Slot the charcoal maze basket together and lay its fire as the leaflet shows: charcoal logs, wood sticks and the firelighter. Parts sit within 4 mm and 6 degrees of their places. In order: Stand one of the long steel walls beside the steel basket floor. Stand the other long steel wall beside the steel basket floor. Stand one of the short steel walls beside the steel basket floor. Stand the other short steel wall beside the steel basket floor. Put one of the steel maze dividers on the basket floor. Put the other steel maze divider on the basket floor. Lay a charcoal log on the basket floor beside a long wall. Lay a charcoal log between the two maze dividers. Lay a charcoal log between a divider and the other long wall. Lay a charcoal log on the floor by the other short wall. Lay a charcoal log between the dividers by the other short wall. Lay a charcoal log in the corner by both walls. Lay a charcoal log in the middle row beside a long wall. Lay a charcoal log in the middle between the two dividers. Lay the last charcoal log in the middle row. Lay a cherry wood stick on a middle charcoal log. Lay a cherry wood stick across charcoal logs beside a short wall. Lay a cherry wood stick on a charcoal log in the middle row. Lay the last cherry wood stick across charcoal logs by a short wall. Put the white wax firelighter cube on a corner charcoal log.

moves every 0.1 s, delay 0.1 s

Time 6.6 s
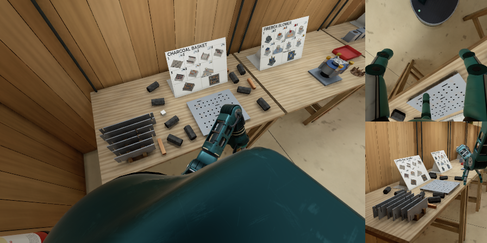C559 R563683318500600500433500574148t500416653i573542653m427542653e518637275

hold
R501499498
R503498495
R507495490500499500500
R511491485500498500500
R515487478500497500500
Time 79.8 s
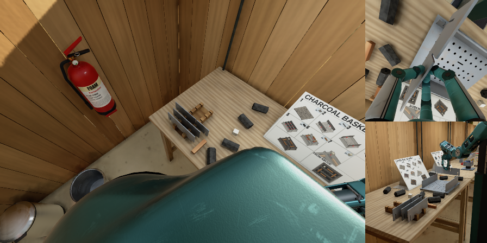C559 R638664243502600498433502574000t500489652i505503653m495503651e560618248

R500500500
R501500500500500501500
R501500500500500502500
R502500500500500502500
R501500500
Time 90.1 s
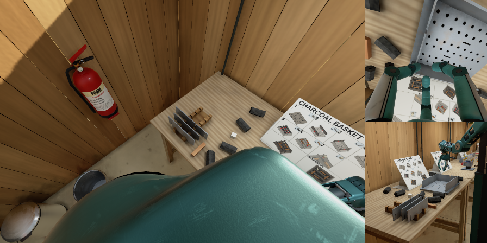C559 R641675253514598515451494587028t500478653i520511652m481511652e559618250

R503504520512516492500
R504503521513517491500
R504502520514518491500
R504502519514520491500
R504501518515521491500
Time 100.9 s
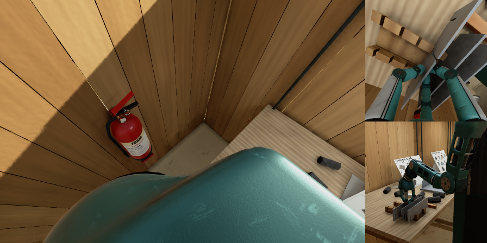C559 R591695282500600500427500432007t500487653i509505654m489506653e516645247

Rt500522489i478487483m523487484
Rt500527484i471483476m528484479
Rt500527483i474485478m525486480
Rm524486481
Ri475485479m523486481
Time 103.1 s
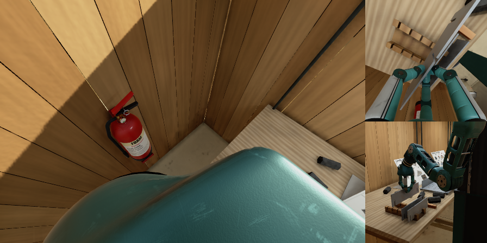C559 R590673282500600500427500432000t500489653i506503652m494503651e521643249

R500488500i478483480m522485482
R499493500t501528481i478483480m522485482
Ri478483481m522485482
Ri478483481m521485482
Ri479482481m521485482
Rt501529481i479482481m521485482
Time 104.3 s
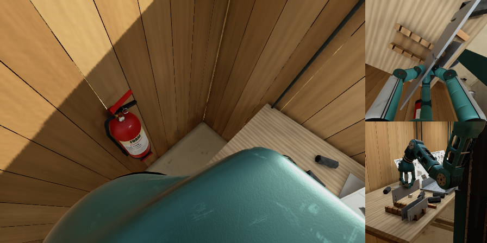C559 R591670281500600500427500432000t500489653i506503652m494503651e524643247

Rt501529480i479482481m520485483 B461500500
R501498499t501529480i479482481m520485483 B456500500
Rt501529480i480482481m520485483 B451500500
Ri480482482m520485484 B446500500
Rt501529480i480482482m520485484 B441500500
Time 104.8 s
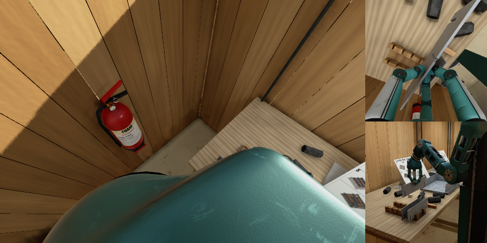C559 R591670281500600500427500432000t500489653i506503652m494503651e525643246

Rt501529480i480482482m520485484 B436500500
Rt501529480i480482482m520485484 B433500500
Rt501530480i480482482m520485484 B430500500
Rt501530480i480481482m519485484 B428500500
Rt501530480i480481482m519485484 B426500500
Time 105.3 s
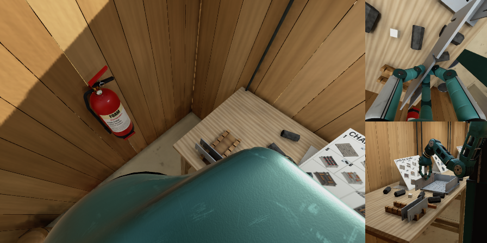C559 R591670281500600500427500432000t500489653i506503652m494503651e525643246

Rt501530479i480481482m519485484 B425500500
Rt501530479i480481482m519485484 B424500500
Rt501530479i481481482m519485484 B424500500
Rt501530479i481481482m519485485 B425500500
Rt501530479i481481482m519486485 B426500500
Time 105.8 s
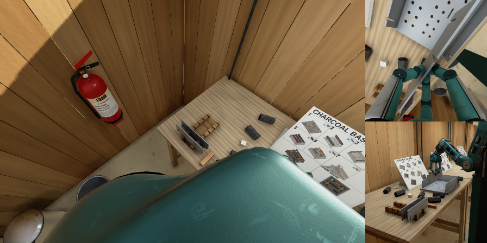C559 R590670282500600500427500432000t500489653i506503652m494503651e525643246

Rt501530479i481481482m518486485 B427500500
Rt501530479i481481482m518486485 B430500500
Rt501530479i481481483m518486485 B434500500
Rt501530479i481481483m518486486 B436500500
Rt501530479i481481483m518486486 B440500500
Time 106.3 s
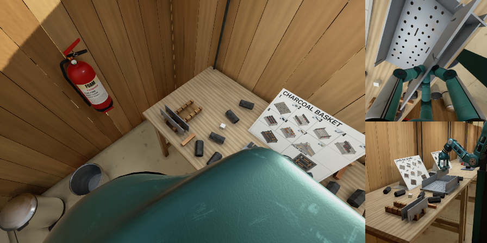C559 R590670282500600500427500432000t500489653i506503652m494503651e524643247

Rt501530479i481481483m518486486 B445500500
Rt501530479i481481483m518486486 B450500500
Rt501531479i481481483m518486486 B456500500
Rt501531479i482481483m518486486 B461500500
Rt501531478i482481483m517486486 B467500500
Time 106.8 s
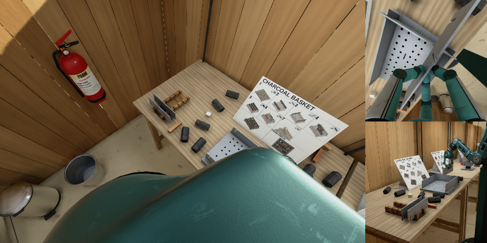C559 R590670282500600500427500432000t500489653i506503652m494503651e523643248

Rt501531478i482481483m517486486 B474500500
Rt501531478i482481483m517486486 B481500500
Rt501531478i482481483m517486486 B487500500
Rt501531478i482481483m517486486 B493500500
Rt501531478i482480483m517486487
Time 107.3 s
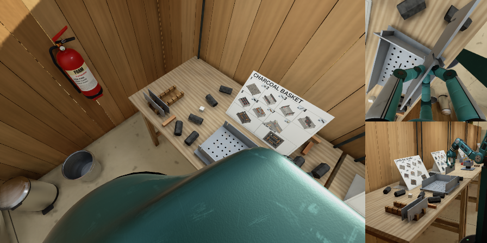C559 R590670282500600500427500432000t500489653i506503652m494503651e522643249

Rt501531478i482480483m517486487
Rt501531478i482480483m517486487
Rt501531478i482480484m516486487
Rt501531478i483480484m516486487
Rt501531478i483480484m516486487
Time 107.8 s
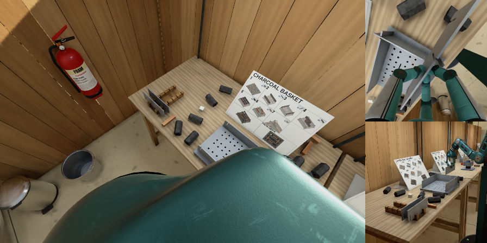C559 R591670281500600500427500432000t500489653i506503652m494503651e523643249

Rt501531478i483480483m516486487
Rt501531477i483480483m516486487
Rt501531477i483480483m516486487
Rt501531478i483480484m516486488
Rt501531478i483480484m516486487
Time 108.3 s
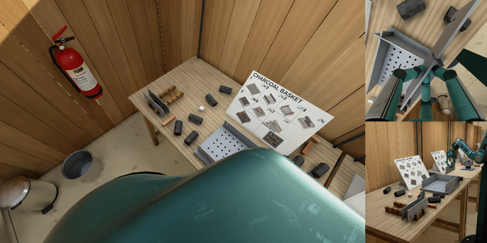C559 R590670281500600500427500432000t500489653i506503652m494503651e523643249

R499498501500499500500t501531478i483480484m516486487
R497498503500497500500t501531478i483480484m516486487
R494498507500494500500t501531478i483480484m516486488
R492498510500491500500t501531478i483480484m516486488
R490499513500489499500t501531478i483480484m516486488
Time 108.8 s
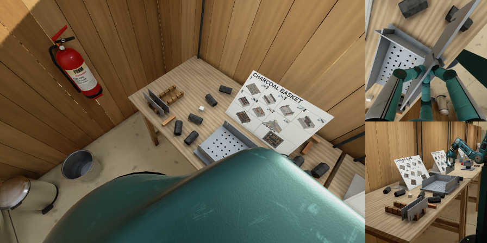C559 R589670284500600500431500428000t500489653i506503652m494503651e522643250

R489499515501487500500t501531478i483480484m516486487
R488499516501486500500t501531478i483480484m516486487
R489498517501486500500t501531478i483480484m516486487
R488498517501486500500t501531478i483480484m515486488
R488498516500486500500t501531478i483480484m515486488
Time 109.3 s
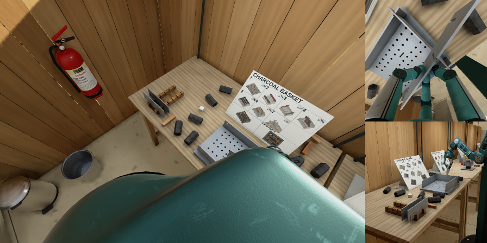C559 R583670292500600500450500413000t500489653i506503652m494503651e521643251

R487498516500486500500t501531478i483480484m515486488
R488498516501486500500t501531478i483480484m515486488
R488498516501486500500t501531478i483480484m515486488
R488498517501486500500t500526484i474485478m525485479
R488498517501485500500
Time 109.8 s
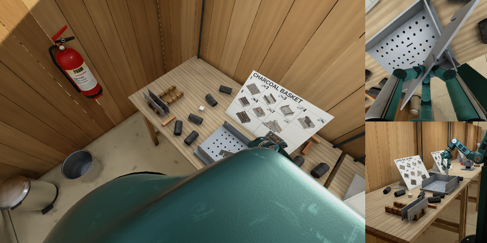C559 R577670301500600501474501403000t500489653i506503652m494503651e521642254

R489498516500485500500
R488498516500486500500
R488498516501486500500
R488499517501486500500
R488499516501486500500
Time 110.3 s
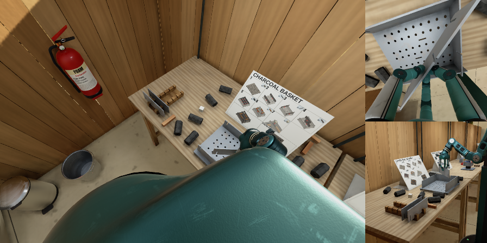C559 R571670310500600502500502400000t500489653i506503652m494503651e522641258

R487499516500486500500
R487498517501486500500
R488498517501486500500
R488498516501485500500
R489498516500485500500
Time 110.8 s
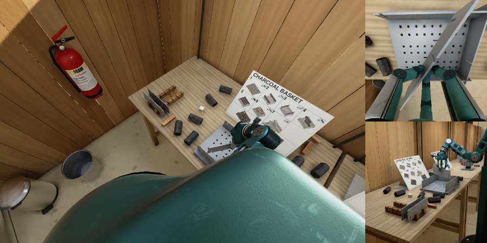C559 R565671319500600502526502403000t500489653i506503652m494503651e523640262

R489498517500486500500
R488499517501486500500
R488499517501486500500
R488498517501486500500
R488498516500486500500
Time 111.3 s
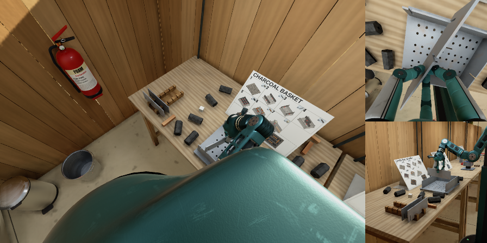C559 R559671328500600502550502413000t500489653i506503652m494503651e524637268

R487499516500487500500
R487500515501489500500
R488502515501491500500t500527483i475485478m524486480
R489504513501494500500
R490505511500497500500
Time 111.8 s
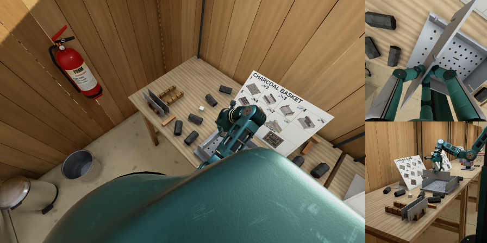C559 R553672336499600503567502425000t500489653i506503652m494503651e524635273

R492504508500499500500
R494502505
R497501503
hold
R499498500
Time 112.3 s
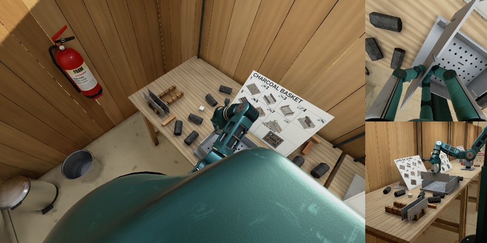C559 R550675340499600502568502427000t500489653i506503651m494503651e523635275

hold
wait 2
R500499499
R500499498
R501500497
R501501497501500500500
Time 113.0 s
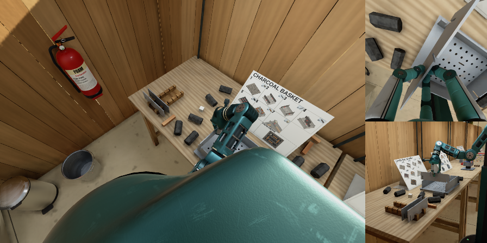C559 R550675339499600503568502427000t500489653i506503651m494503651e523635274

R500501498
R499500498
hold
R500499499
hold
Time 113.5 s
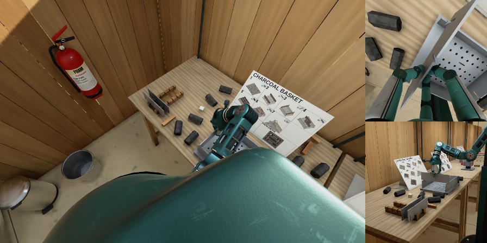C559 R550676339499600503568503427000t500489653i506503651m494503651e523636273

hold
R500499500
R500500500
R500500500
R500500500
R500501499
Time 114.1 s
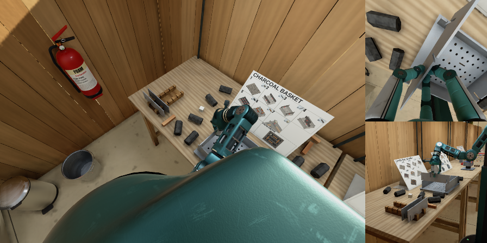C559 R550677339499600503568503427000t500489653i506503651m494503651e523636273

R500502499
R500503499
R500503500
R500504500
R500503500
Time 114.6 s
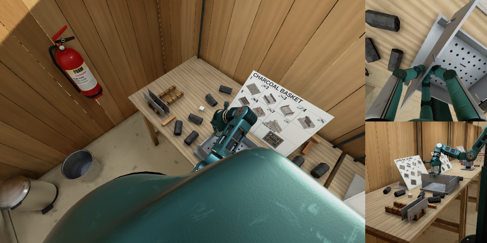C559 R550680339499600503568503427000t500489653i506503651m494503651e523636273

R500503499
R500503499
R499502499
R499500500
hold
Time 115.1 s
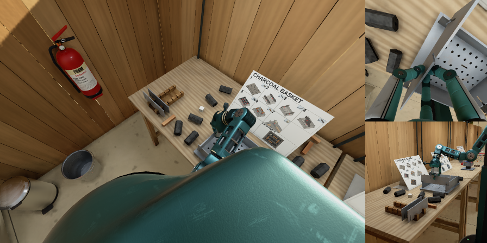C559 R550682339499600503568503427000t500489653i506503651m494503651e522636273

hold
R500498499
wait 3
R500500500
R500502500
R500504500
R500507500
